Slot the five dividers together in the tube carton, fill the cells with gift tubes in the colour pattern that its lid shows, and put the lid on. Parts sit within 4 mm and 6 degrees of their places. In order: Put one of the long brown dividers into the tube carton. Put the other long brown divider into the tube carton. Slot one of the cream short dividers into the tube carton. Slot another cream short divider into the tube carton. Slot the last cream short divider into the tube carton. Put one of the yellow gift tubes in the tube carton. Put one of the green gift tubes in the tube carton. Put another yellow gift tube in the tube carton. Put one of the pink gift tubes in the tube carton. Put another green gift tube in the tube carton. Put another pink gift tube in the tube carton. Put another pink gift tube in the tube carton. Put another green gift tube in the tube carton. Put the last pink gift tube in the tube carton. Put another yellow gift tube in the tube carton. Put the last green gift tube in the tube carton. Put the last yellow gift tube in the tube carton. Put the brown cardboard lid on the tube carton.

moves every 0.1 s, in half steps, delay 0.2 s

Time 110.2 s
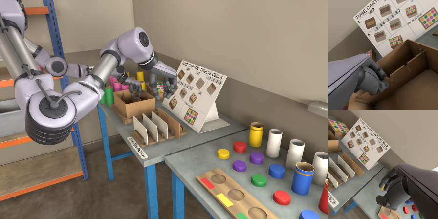C524 R494576454500600501577499564021t515529624i522565625m505565625r489540566l473537560e436556371 L454630595507600501410507457000t515461624i521447625m505447625r488457555l472460551e372564532

hold
Lt500501500i500499500m500499500
Lm500499500
Lt500503500i500497500m500497500
Lt500507500i501492500m500493500r500501503l500501502
Lt500508500i501491500m500492500r500501505l501502505
Lt500505500r500501505l501502506
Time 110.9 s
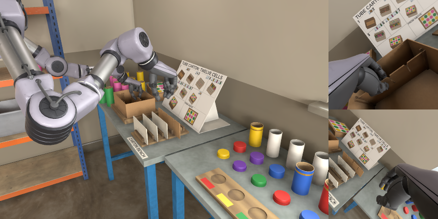C524 R494576454500600501577500564021t515529624i522565625m505565625r489540566l473537560e436556371 L454630595507600501410506457003t515463624i521445625m505445625r488457555l472460551e372564532

Lr500501505
Lr500501505l500500503
L500496500m500499500r500501504l500500502
L500478500r500501503
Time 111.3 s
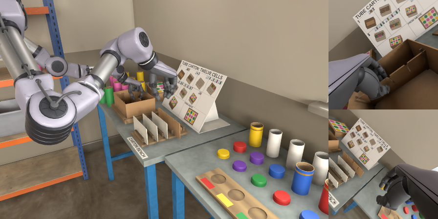C524 R494576454500600501577499564021t515529624i522565625m505565625r489540566l473537560e436556371 L454630595507600501410506457018t515470624i522436625m505437625r488459561l473462557e372564532

L500456500
L500434500
L500424500
L500430500
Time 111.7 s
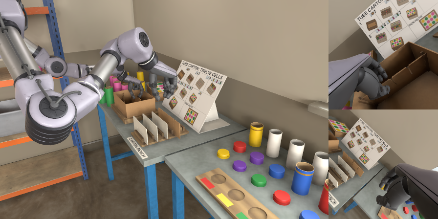C524 R494576453500600501577500564021t515529624i522565625m505565625r489540566l473537560e436556371 L454626595507600502410507457019t515470624i522436625m505436625r489460566l473462559e371565531

L500448500
L501474498
hold
hold
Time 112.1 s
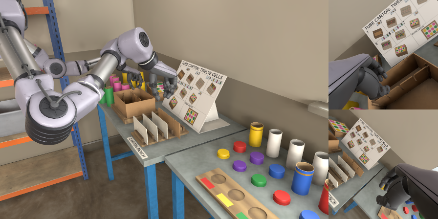C524 R495576454500600501577499564021t515529624i522565625m505565625r489540566l473537560e436556371 L454613595507600502410507457019t515470624i522436625m505436625r489460566l473462559e371566529

hold
hold
B501494497
B504485494
B507473489
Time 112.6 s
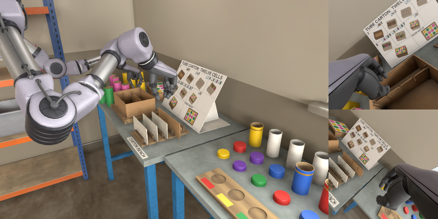C524 R494576453500600501577500564021t515529624i522565625m505565625r489540566l473537560e436556371 L454611595507600501410506457019t515470624i522436625m505436625r489460566l473462559e371566529

B510462485
B512452481
B514445479
B515439476
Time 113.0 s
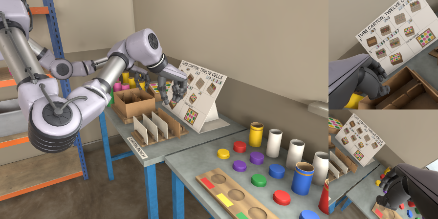C524 R504576442500600501579499561021t515529624i522565625m505565625r489540566l473537560e441556363 L469611584507600501408507460019t515470624i522436625m505436625r489460566l473462559e381566523

B516435474
B516430472
B517430473
B516431473
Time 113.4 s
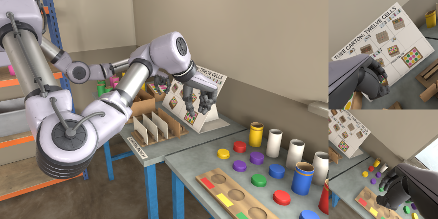C524 R523576415500600501583499555021t515529624i522565625m505565625r489540566l473537560e455556342 L498611560507600501406506467019t515470624i522436625m505436625r489460566l473462559e405565506

B516437475
B514441477
B513448480
B510458483
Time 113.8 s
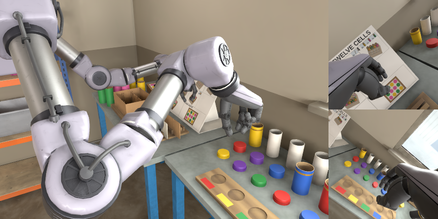C524 R542576385500600501587499549021t515529624i522565625m505565625r489540566l473537560e468556317 L528612531507600500404506474019t515470624i522436625m505436625r489460566l473462559e432565484

B508468487
L496500505 B506479491
B503489496
hold
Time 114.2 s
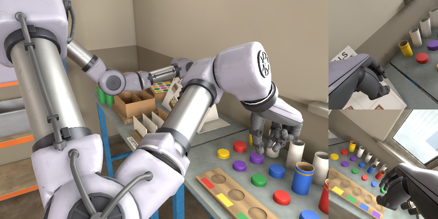C524 R552576366500600501589499545021t515529624i522565625m505565625r489540566l473537560e476556300 L545612513507600500403506478019t515470624i522436625m505436625r489460566l473462559e448565468

hold
hold
hold
hold
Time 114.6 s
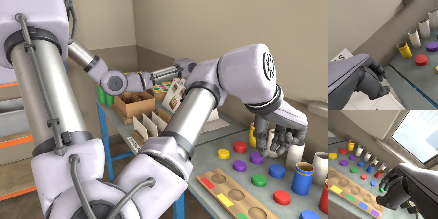C524 R553576365500600501590500545021t515529624i522565625m505565625r489540566l473537560e478556297 L546612512507600500403506478019t515470624i522436625m505436625r489460566l473462559e450565466

hold
L477498508
L454496514500498500500t500502500i500498500m500498500
L424500524499492502500
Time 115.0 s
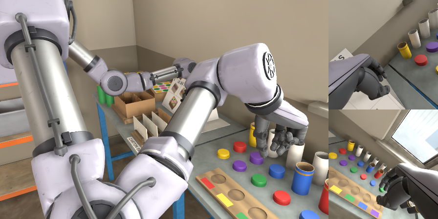C524 R553576364500600501590499545021t515529624i522565625m505565625r489540566l473537560e477556297 L546611511507600500403507479019t515470624i522436625m505436625r489460566l473462559e450565466

L408500529499484504500
L399500533498482506500
L396502534498480506500
L394506534500478508500
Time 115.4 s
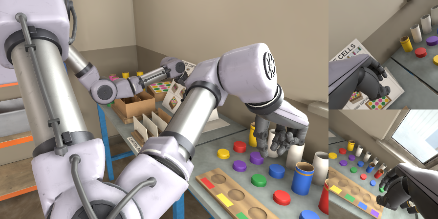C524 R553576364500600501590500545021t515529624i522565625m505565625r489540566l473537560e478556297 L530611516506600500404505471022t515472624i522434625m505434625r489460566l473462559e440573466

L394510534500478508500
L403522532498484506500
L414532529499490504500
L442538519
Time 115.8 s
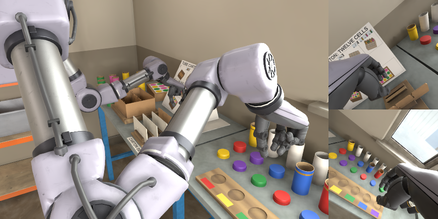C524 R553576364500600501590500545021t515529624i522565625m505565625r489540566l473537560e478556297 L508612523501600500409501458023t515472624i522434625m505434625r489460566l473462559e424580467

L470536510
L491524503
L498510501
hold
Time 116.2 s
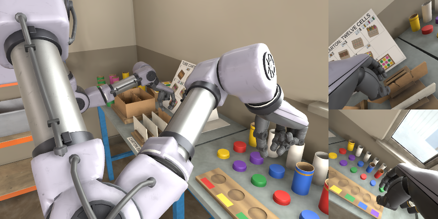C524 R553576364500600501590500545021t515529624i522565625m505565625r489540566l473537560e478556297 L498620527500600500411500455023t515472624i522434625m505434625r489460566l473462559e412583470

hold
L500512500500498500500
L500524500
L500536500
L500538500t500498500i500502500m500501500
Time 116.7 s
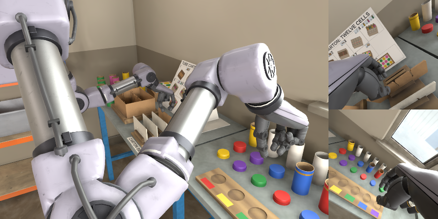C524 R553576364500600501590499545021t515529624i522565625m505565625r489540566l473537560e478556297 L498621527500600500411500455023t515472624i522434625m505434625r489460566l473462559e411583470

L500530500t500495500i499505500m500504500
L500520500
L500510500t500495500i499506500m500504500
Lt500496500i499505500m500504500
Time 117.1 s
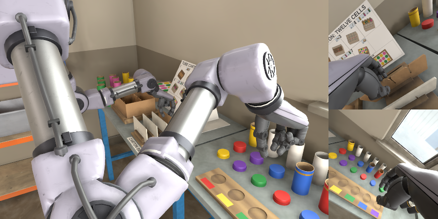C524 R553576364500600501590499545021t515529624i522565625m505565625r489540566l473537560e478556297 L498628527500600500411500454019t515470624i522436626m505435625r489460566l473462559e411583469

Lt500496500m500504500
Lt500496500i499506500m500505500
Lt500496500i499506500m500505500
Lt500496500i499506499m500505500
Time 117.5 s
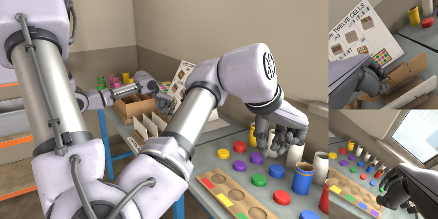C524 R553576364500600501590499545021t515529624i522565625m505565625r489540566l473537560e478556297 L498629527500600500411500454008t515465624i521442626m505441625r489460566l473462559e411583469

Lt500495500m500505500
Lt501498499m500500499
Lt501493497i500505498m500501498r500500499
Lt502488495i499508497m500504497r500500497l500500497
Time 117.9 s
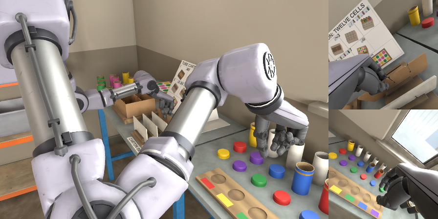C524 R553576364500600501590499545021t515529624i522565625m505565625r489540566l473537560e478556297 L498629527500600500411500454000t514462625i521447626m505446625r489460566l473462559e411583469

Lt502485495i499509497m500506498
Lr500500497
Lr500500497l500500498
Ll500500498
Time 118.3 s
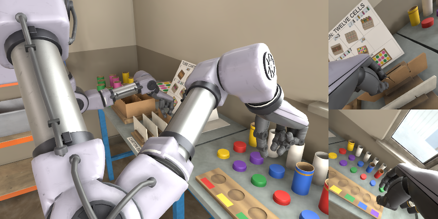C524 R553576364500600501590500545021t515529624i522565625m505565625r489540566l473537560e478556297 L498629527500600500411500454000t515461624i521447626m505447624r489460563l473462557e411583469

Lr500500497l500500498
L498500501
Lr500499497l500499498
hold
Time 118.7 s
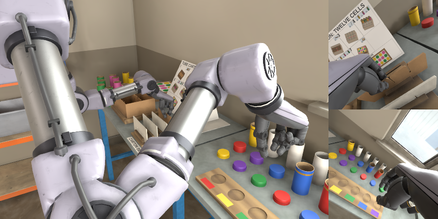C524 R553576364500600501590499545021t515529624i522565625m505565625r489540566l473537560e478556297 L498629527500600500411500454000t515461624i521447626m505447625r489460560l473462554e411583469

hold
L500478500r500499499l500499498
L500452500
L493426508
